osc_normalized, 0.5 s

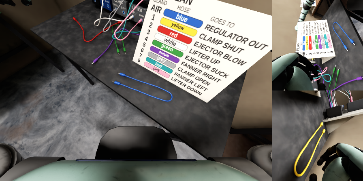R 632 -519 68, 39 -28 -88, 58 81 0, 12, tips 14 22 91, 14 57 91, 5 37 62. L 477 289 282, 42 0 -91, 0 100 0, 12, tips 14 -22 90, 14 -57 91, 6 -36 62. Base. Head 0 52. Camera 184 0 401, 41 0 -91, 0 -100 0

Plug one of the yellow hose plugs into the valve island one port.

[0.076, -0.023, -0.095, 0.054, 0.026, 0.027, 0.77, -0.001, 0.010, 0.001, -0.001, -0.010, -0.001, 0.000, -0.007, -0.001, 0.000, 0.000, 0.000, 0.000, 0.000, 0.000, 0.70, 0.000, 0.000, 0.000, 0.000, 0.000, 0.000, 0.000, 0.000, 0.000, 0.000, 0.000, 0.000, 0.000, 0.000]
